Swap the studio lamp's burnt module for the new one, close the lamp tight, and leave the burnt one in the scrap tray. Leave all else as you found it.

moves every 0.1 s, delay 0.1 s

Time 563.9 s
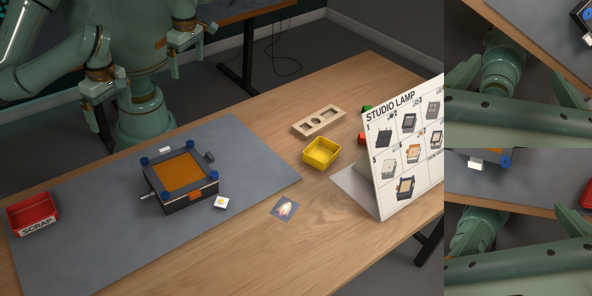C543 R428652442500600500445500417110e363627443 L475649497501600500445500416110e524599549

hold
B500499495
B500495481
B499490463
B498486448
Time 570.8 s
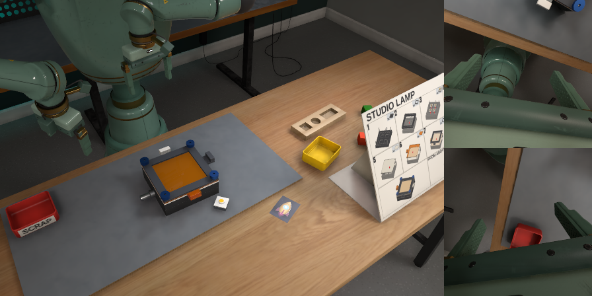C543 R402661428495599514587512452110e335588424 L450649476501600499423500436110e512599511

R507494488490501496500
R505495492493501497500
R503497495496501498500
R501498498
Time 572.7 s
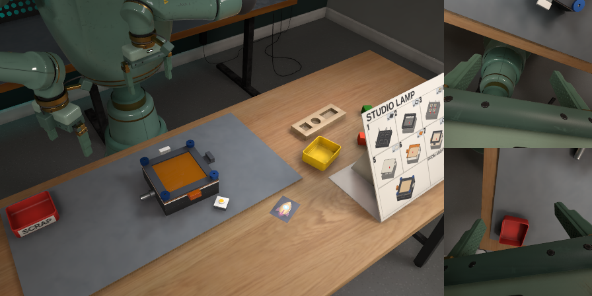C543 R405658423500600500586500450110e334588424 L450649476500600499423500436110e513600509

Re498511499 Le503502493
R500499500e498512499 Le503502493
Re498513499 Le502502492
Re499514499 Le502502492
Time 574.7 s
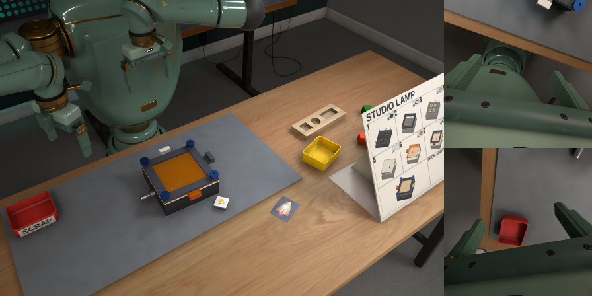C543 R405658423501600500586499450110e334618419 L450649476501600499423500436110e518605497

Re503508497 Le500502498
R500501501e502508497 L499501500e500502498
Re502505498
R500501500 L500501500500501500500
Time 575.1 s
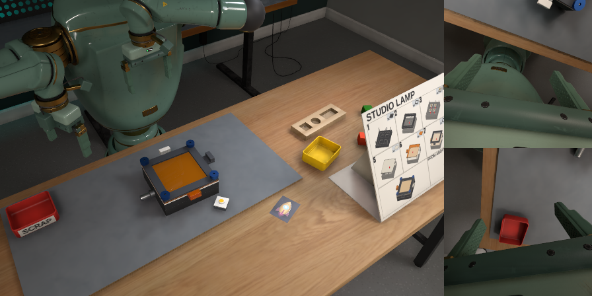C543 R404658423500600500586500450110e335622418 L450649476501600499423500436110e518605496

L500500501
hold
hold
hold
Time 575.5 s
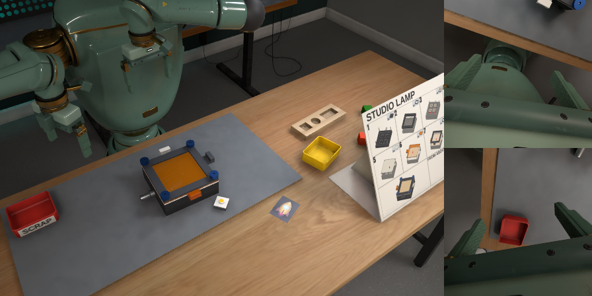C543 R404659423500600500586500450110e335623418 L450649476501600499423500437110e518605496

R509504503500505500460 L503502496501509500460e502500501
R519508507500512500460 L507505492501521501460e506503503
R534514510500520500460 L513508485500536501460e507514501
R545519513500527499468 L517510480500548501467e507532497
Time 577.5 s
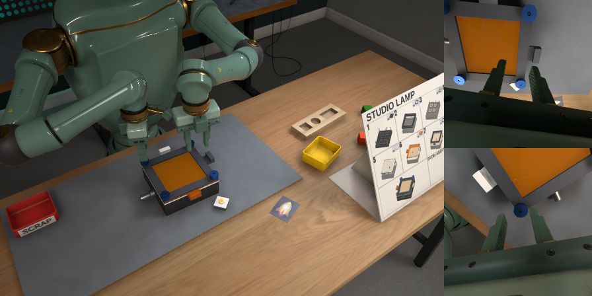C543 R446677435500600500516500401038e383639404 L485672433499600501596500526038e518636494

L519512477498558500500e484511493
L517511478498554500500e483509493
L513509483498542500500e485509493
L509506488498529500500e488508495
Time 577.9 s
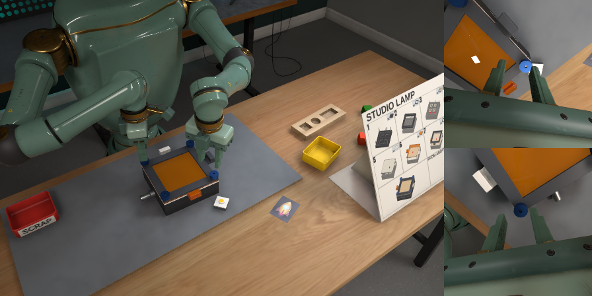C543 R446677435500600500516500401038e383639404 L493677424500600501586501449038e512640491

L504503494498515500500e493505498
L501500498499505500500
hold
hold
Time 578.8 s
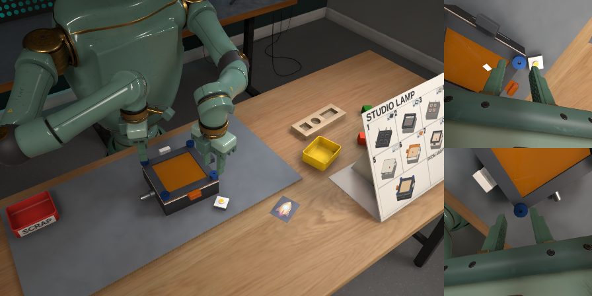C543 R446677435500600500516500401038e383639404 L495678422500600501574500433038e508642489

hold
hold
R499507499 L500508499
R499514497 L501516499
R499517497 L501519499
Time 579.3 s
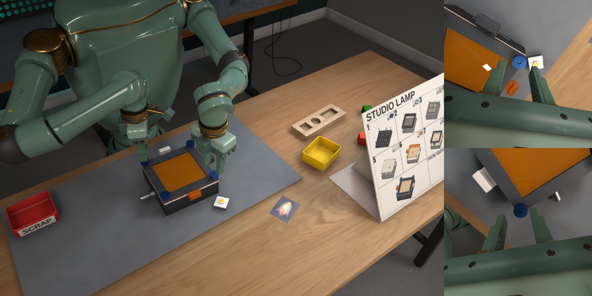C543 R446678435500600500516500401038e383640404 L495679422500600500574500433038e508643489

R499514499 L500515500
R499508501 L500509501
hold
R500500500
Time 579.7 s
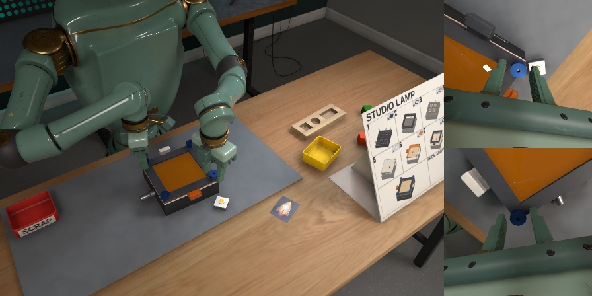C543 R446684434500600500516500401038e381643405 L495685421500600501574501433038e507647490

R500500500
hold
hold
R500499501500493500462 L499499500500492500462
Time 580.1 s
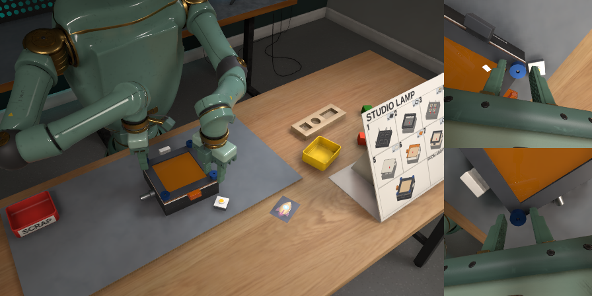C543 R446684434500600500516500401038e381643405 L495685421500600500574500433038e507647490

R500499501500482500500 L499499500500482500500
R500499501500464500500 L500499500500465499500
R500499501500449500500 L500499500501450499500
R499500501500441500500 L500499500501442500500
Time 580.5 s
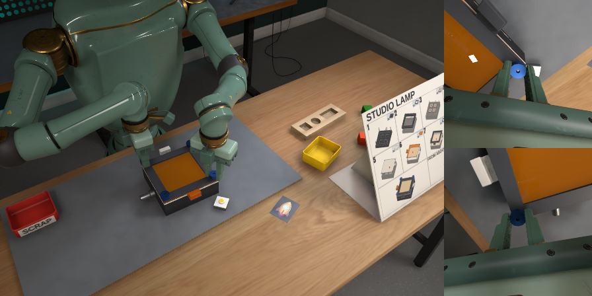C543 R446684434500600500551500414023e381641404 L495685421500600500593500464022e508646490

R499500501500439500500 L500499500501440500500
R499500501500439500500 L500499500501440500500
R499500501500438500500 L500499500501440500500
R499500501500439500500 L499498500501441500500
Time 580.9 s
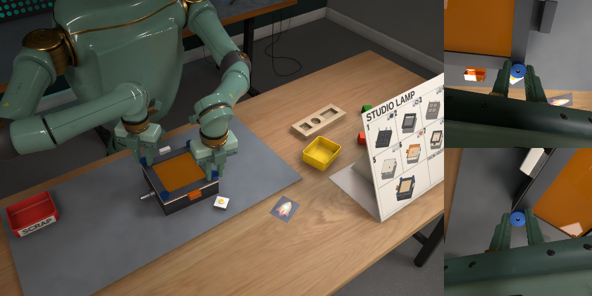C543 R446684434500600500599500484023e380634403 L495685421500600500588500548022e510643490

R499500501500439500500 L499498500501440500500
R499500501500439500500 L499498500501440500500
R498500501500439500500 L499498500501441500500
R498500501500438500500 L499498500501440500500
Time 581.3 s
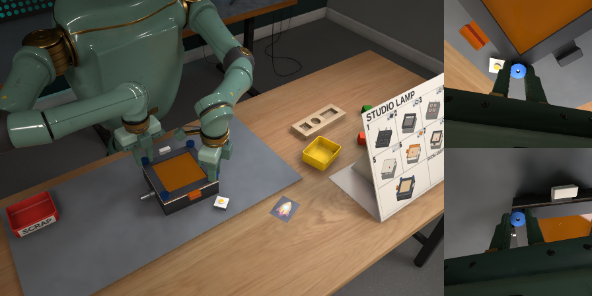C543 R446684434500600500574500567023e381628403 L495685421500600500520500598022e512640491

R498500501500439500500 L499498500502441500500
R498500501500439500500 L499498500502440500500
R498500501500440500500 L499498500502441500500
R498500500500439501500 L499498500502440500500
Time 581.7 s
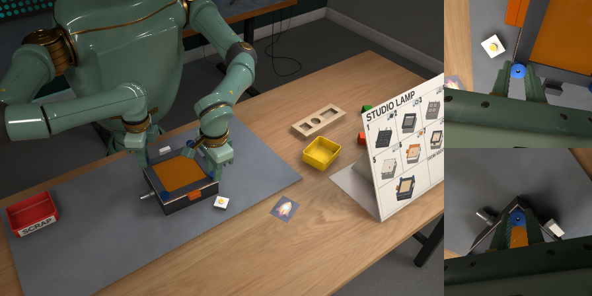C543 R446684434501600500495500600023e381623403 L495685421500600499439501579022e513637491

R498500500500438501500 L499498500502440500500
R498500500500439500500 L500498500501441500500
R498500500500439500500 L500498500501440500500
R498500500500439500500 L500498500501440500500
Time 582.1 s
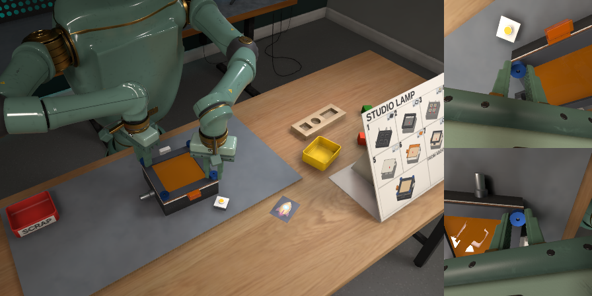C543 R446684434500600500419500559023e381618403 L495685421500600500400500504022e514632491

R498500500500439500500 L500497499501441500500
R498500500500439500500 L500497499501440500500
R498500500500439500500 L500497499501441500500
R498500500500439500500 L500497500501441500500
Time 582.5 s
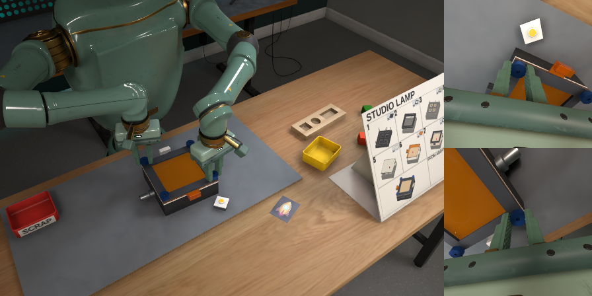C543 R446684434500600500404500474022e382613403 L495685421500600500433500426022e514628491

R498500500500440500500 L500497500501441500500
R498500500500439500500 L500497500501440500500
R498500500500442500500 L500497500501444500500
R498500500500463500500 L500497500501464499500
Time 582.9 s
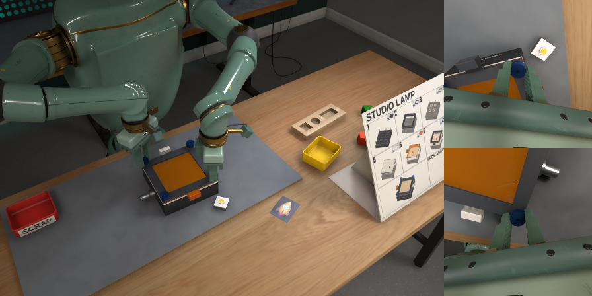C543 R446684434500600500459500409022e383609404 L495686421499600500511500401022e514624491

R498500500500486501500 L500497500501486499500
hold
hold
R498500500500508500515 L500497500500508500515
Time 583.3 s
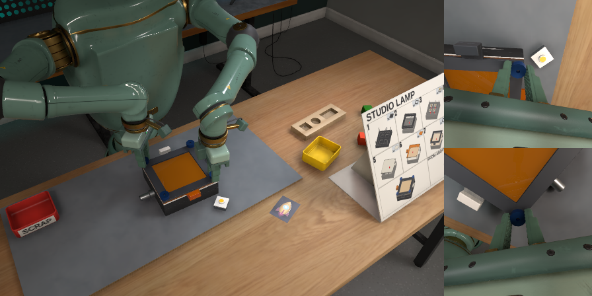C543 R446684434500600500480500402022e383607405 L495686421500600500533500406022e514622490

R498500500500519500500e499501500 L500497500500519500500
R499500501500536501500 L500499501500537500500
R501499501500552501500 L500500501499552500500
R501499500499560500500 L501500501499559500500
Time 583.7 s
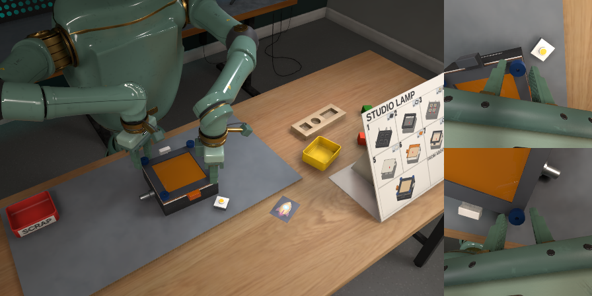C543 R446684434500600500446500416037e383608404 L495685421500600500495500400037e514623490

R500500500499562500500 L500500501499562499500
R499500501500561500500 L499500501499562499500
R500500501500561500500 L499500501499561500500
R500500500499562500500 L500500500499561500500
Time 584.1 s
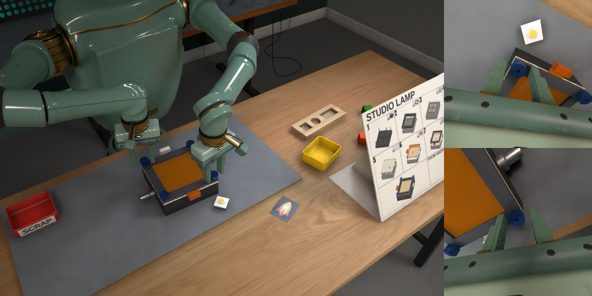C543 R446684434500600500401500489037e382612404 L495685421500600500420500441037e514628491

R500499500499561500500 L500500500499561500500
R500499501500561500500 L500499501499562500500
R500500501500562500500 L499500501499562500500
R500500500499562500500e499509499 L500500501499561500500
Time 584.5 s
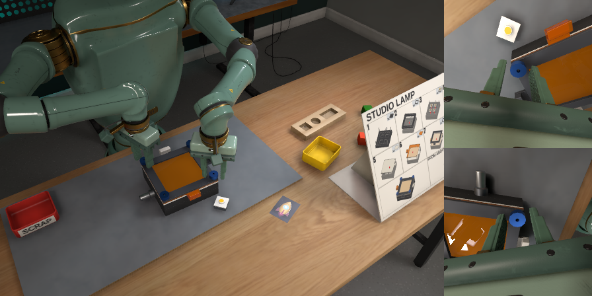C543 R446684434500600500429500571037e382617403 L495685421500600500403500526037e514633491

R500499500499561500500 L500500500499561500500
R499499501500561500500 L500500500499561500500
R500500501500561500500 L500500501499562500500
R500500500499561500500 L500500501499562500500
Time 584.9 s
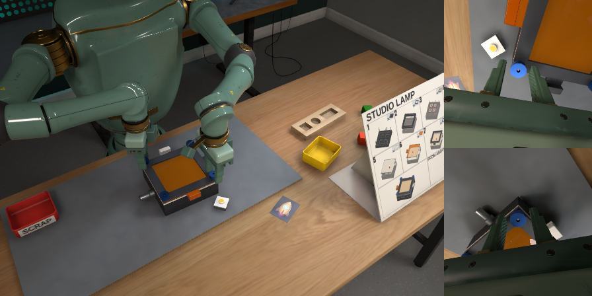C543 R446684434500600501511499599037e381622403 L495685421499600500459500591037e512637491

R500499500499561500500 L500500501498561500500
R500499501499561500500 L499500501498560500500
R500500501500561500500 L499499500499561500500
R500500501500561500500 L499499500499562500500
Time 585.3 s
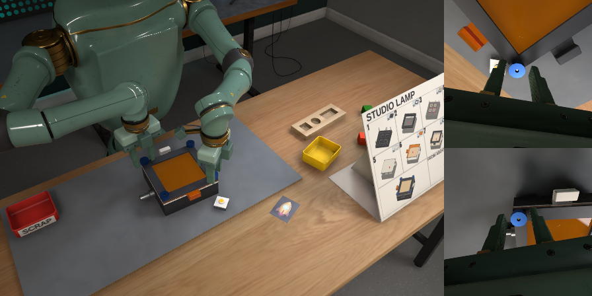C543 R446684434500600500585500553037e381628403 L495685421500600500546500589037e511641491

R500500500499561500500 L500500500498561500500
R500500501499561500500 L500500501498561500500
R500499501500561500500 L500500501499561500500
R500499500500561500500 L500500500499562500500
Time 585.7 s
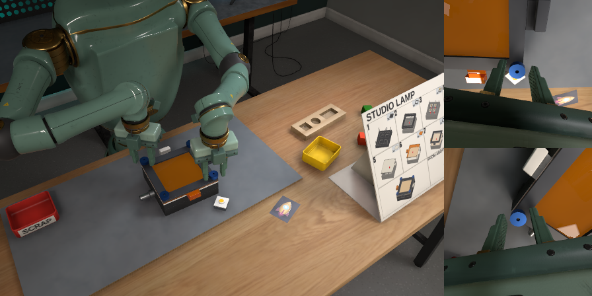C543 R446684434500600500595500468037e381634403 L495685421500600500598500520037e509645490

R500500500500557500500 L500500500499557500500
R500500501500536500500 L500500501499536500500
R500500501500514500500 L499499501499514500500
hold
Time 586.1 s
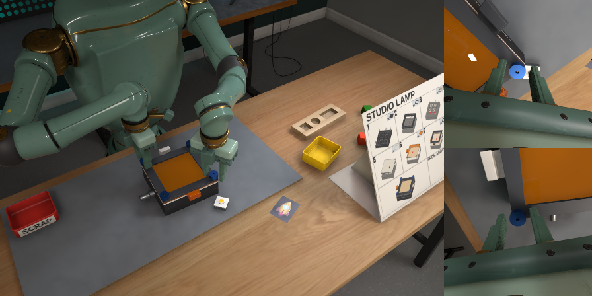C543 R446684434500600500555500417037e381640404 L495685421500600500590500456037e507647490

hold
R499499501500491500463 L500500500500492500463
R499499501500481500500 L500499500501481500500
R500499500500464500500 L500499501501463500500
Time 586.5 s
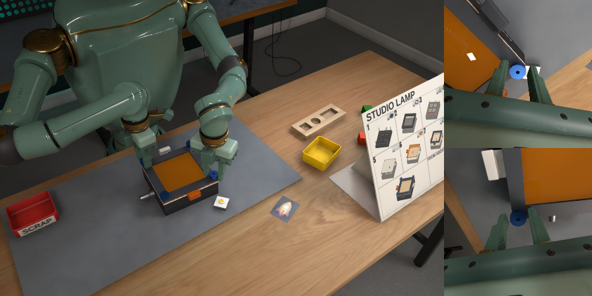C543 R446684434500600500561500421023e381640404 L495685421500600500593500462023e507647490

R500500500500448500500 L500499501501448500500
R499500500500440500500 L500499501501440500500
R499500501500439500500 L500499501501439500500
R499500501500439500500 L500498501502439500500
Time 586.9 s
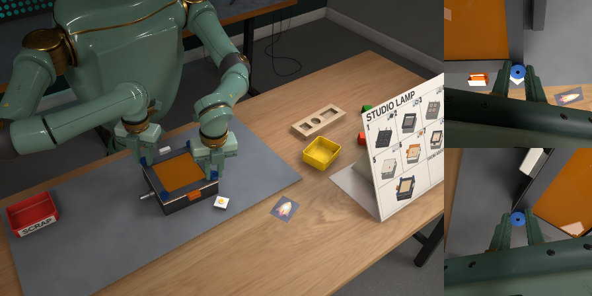C543 R446684434500600500599500483023e381635403 L495685421500600499593500536022e509645491

R499500501500439500500 L501498501502438500500
R499500501500439500500 L501498501502438500500
R499500501500438500500 L501498501502438499500
R499500501500438500500 L501498501502438499500
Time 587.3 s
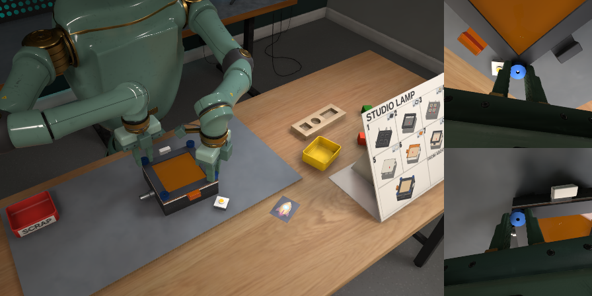C543 R446684434500600500575500566023e381628403 L495685421499600499531501595022e511642491

R499500501500439500500 L501498501502439499500
R499500501500439500500 L501498501502439500500
R499500501500438500500 L501498501502439500500
R499500501500438500500 L501498501502438500500
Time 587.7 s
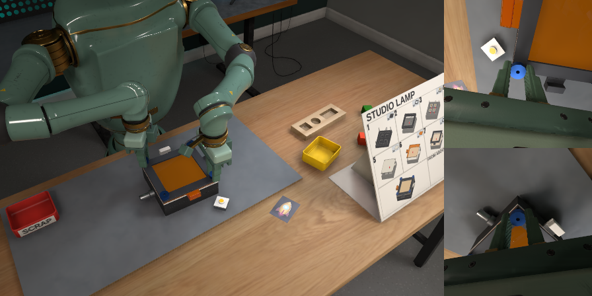C543 R446684434500600500496500600023e381623403 L495685421500600499446501584022e513638491

R499500501500439500500 L501498501502439500500
R499500501500439500500e501485501 L500498501502438500500
R499500501500438500500 L500498501502438500500
R499500501500438500500 L500498501502438501500
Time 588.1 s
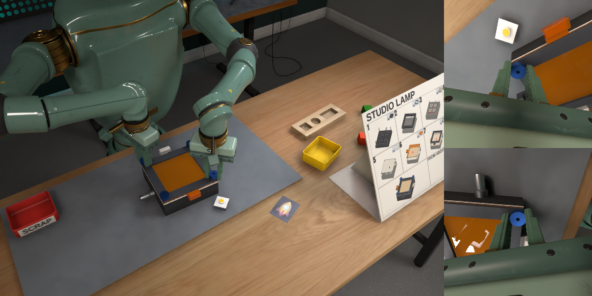C543 R446684434500600500420500559023e382617403 L495685421500600499401501510022e514633491

R499500501500439500500 L500497501502439501500
R499500501500438500500 L500497501501438500500
R499500501500439500500 L499497501501439500500
R499500501501439500500 L499497501501439500500
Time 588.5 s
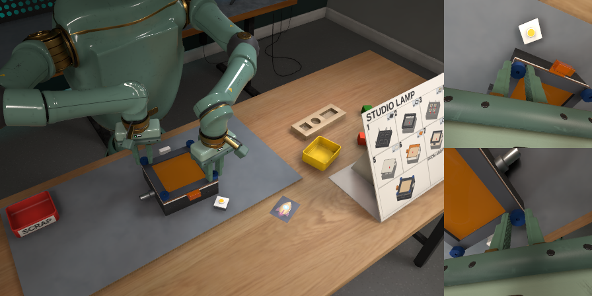C543 R446684434500600500403500474023e383612404 L495685421500600500430500429022e514629491

R500500501501438500500 L499497501501439500500
R500500501500439500500 L499497501501439500500
R500500501500444500500 L499497500501443500500
R500500501500463500500 L499497500501463500500
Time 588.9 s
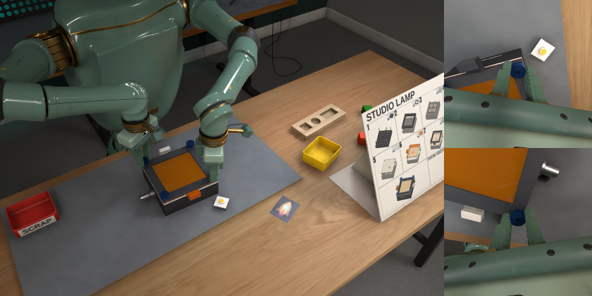C543 R446684434500600500459500409022e383608404 L495685421500600499511499401022e515624491

R500500501500485500500
hold
L499497501500500500500
hold
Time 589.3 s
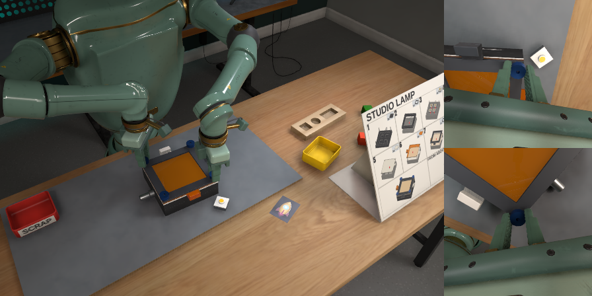C543 R446684434500600500480500402022e384606405 L495685421500600500532499405022e514622491

hold
R500500501500508500515 L499497501500508500515
R500500501500519500500 L499497501500519500500
R500500501500537500500 L499498501500537500500
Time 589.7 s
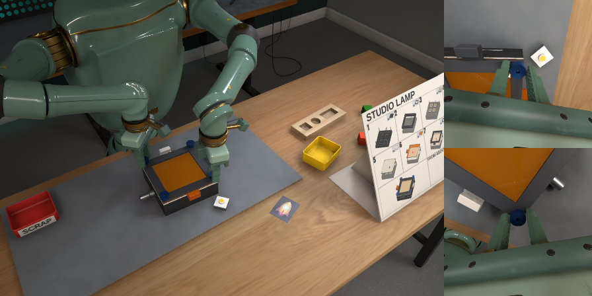C543 R446684434500600500473500404038e384607405 L495685421500600500525499403037e514622491

R500500500500552500500 L500500500500552500500
R500500500500559500500 L500501500500559500500
R499500500500562500500 L500500501499561500500
R500499500499562500500 L500500501499561500500
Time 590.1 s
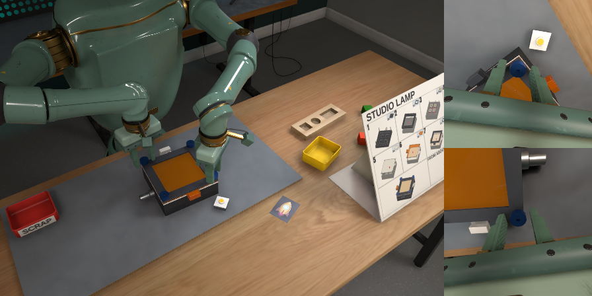C543 R446684434500600500415500447037e383610404 L495685421500600500453500412037e514626490

R500499501499562500500e500508499 L500500501499562500500
R500499501500561500500 L500500500499562500500
R499499500500561500500 L500500500499561500500
R500500500499561500500 L499500500499561500500
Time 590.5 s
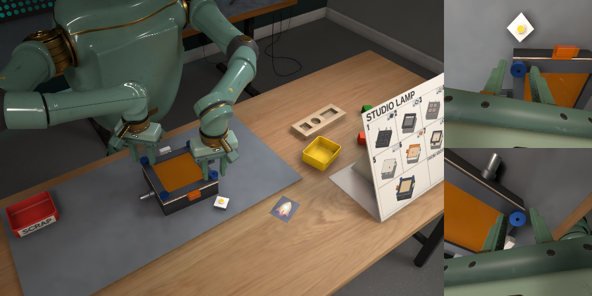C543 R446684434500600500406500533037e382614403 L495685421500600500402500481037e514631491

R500500500499561500500 L499500501499561500500e498507500
R500500501500561500500 L500500501499561500500
R499499501500562500500 L500499501499562500500
R500500500499561500500 L500500500499561500500
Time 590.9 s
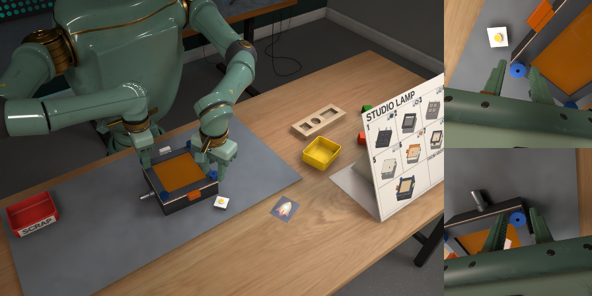C543 R446684434500600501467499594037e382619403 L495685421500600500424500565037e513635491

R500500500499562500500 L500500500499562500500
R500499500499562500500 L500500501499562500500
R500499501499561500500 L499500501498561500500
R500500501500561500500 L499500500498561500500
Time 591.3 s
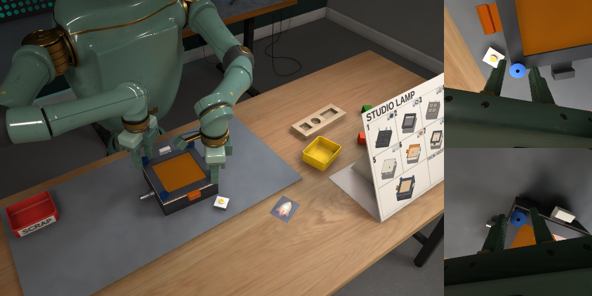C543 R446684434500600500553500585037e381625403 L495685421500600500502500600037e512639490

R500500501500561500500 L500500500499562500500
R500499500499562500500 L500499500499562500500
R500499500499561500500e499510500 L500500501498561500500
R500500501500561500500 L500500501498561500500
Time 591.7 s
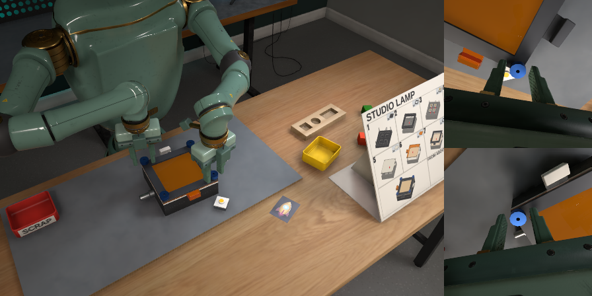C543 R446684434500600500599500512037e381631403 L495685421500600500580500561037e510642490

R500500501500561500500 L500500500499561500500
R500500500500561500500 L499499500499562500500
R499499500499556500500 L500500501499557500500
R500500501499536500500 L500500501499536500500
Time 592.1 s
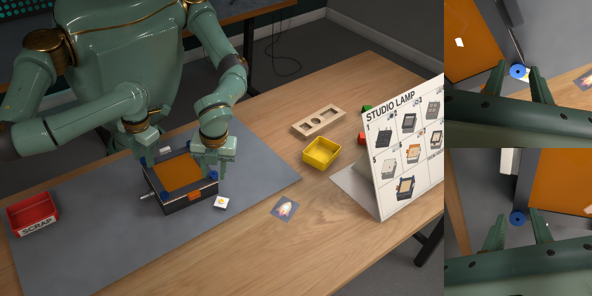C543 R446684434500600500572500430037e381636403 L495685421500600500597500476037e508645490

R500500501500514500500
L499499500500502500500
hold
hold
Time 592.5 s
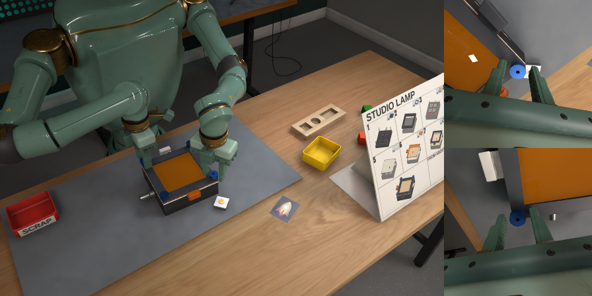C543 R446684434500600500555500416037e381639404 L495685421500600500590500456037e507647490

R500499501500492500463 L500500501500492500463
R500499501500481500500 L500500500500481500500
R500500500500464500500 L500499500501464500500
R500500500500449500500 L500498500501449500500
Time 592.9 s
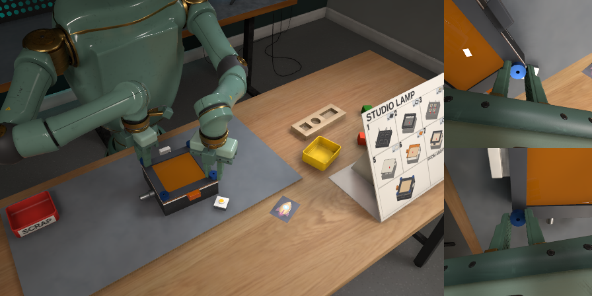C543 R446684434500600500570500428023e381638404 L495685421500600500596500474022e507646490

R500500500500441500500 L500498500501441500500
R500500500500439500500 L500498500501439500500
R500500500500439500500 L500498500501439500500
R500500500500439500500 L500498500502438500500
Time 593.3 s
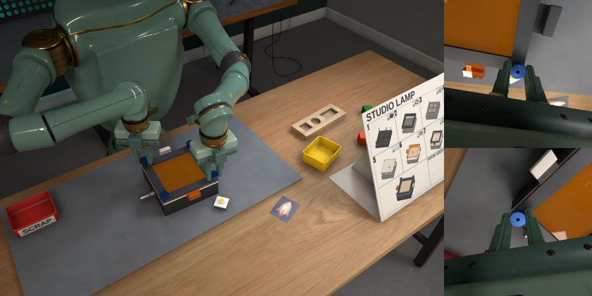C543 R446684434500600500600500505023e381632403 L495685421500600499584500555022e509644490

R500500500500439500500 L500498500502438500500
R500500500500439500500 L500498500502439500500
R500500501500439500500 L500498501502440499500
R500500501500439500500 L500498501502439499500
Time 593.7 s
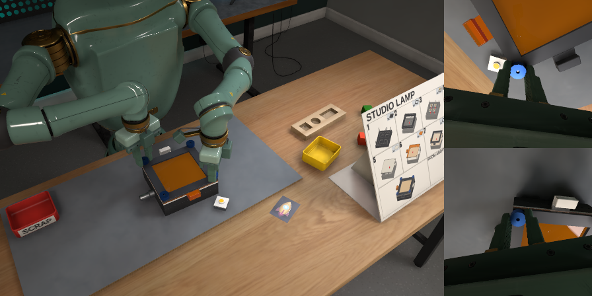C543 R446684434500600500559500581023e381626403 L495685421500600499509501600022e511640491

R500500501500438500500 L500498501502438500500
R500500501501439500500 L500498501502439500500
R500500501501439500500 L500498501502439500500
R499500501501439500500 L500498501502439500500
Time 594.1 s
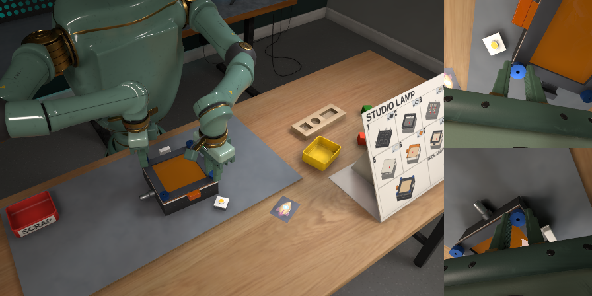C543 R446684434500600500474500597023e382620403 L495685421500600499429501570022e513636491

R499500501501438500500 L500497501502438500500
R499500501501439500500 L500497501501439501500
R499500501501439500500 L500497501501439501500
R499500501500438500500 L500497501501438500500
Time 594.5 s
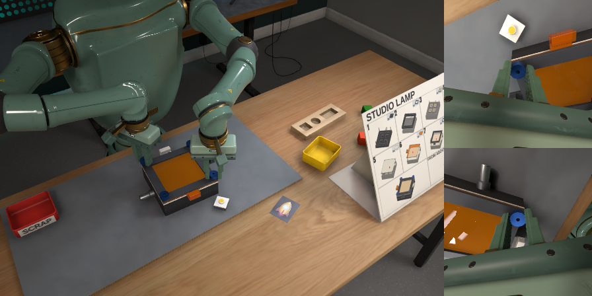C543 R446684434500600500408500540022e382616403 L495685421500600500401500488022e514632491

R499500501500439500500 L500497501501439500500
R499500501500439500500 L499497501501439500500
R499500501500439500500 L499497501501439500500
R499500501500439500500 L499497501501439501500
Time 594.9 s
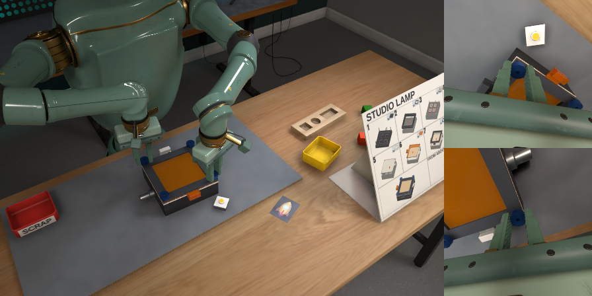C543 R446684434500600500412500453022e383611404 L495685421500600500448500415022e514628491

R499500501500439500500 L499497501501439501500
R499500501500443500500 L499497500501443500500
R499500501500464501500 L499497500501464500500
R499500501500486501500 L499497500501486500500
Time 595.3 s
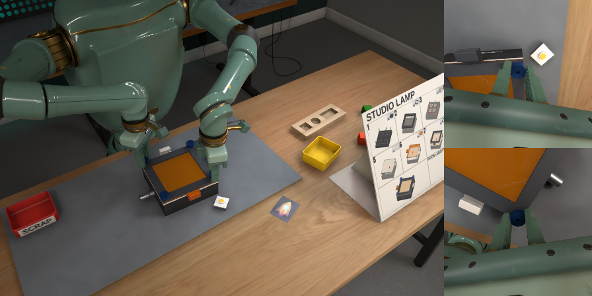C543 R446684434500600500475500403022e383607405 L495685421500600500527499404022e514623491

hold
hold
R499500501500508500515e502498501 L499497501500508500515
R499500501500519500500 L500497501500519500500
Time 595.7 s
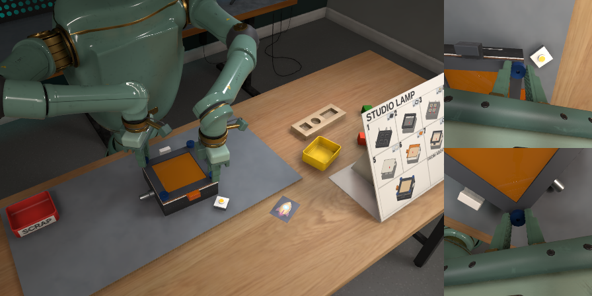C543 R446684434500600500479500402022e384606405 L495685421500600500532500405022e514622490

R499500501500536500500 L500497501500536500500
R500500500500552500500 L500500501500552500500
R500500500500560500500 L499501501499560500500
R500499500499561500500 L500501501499561500500
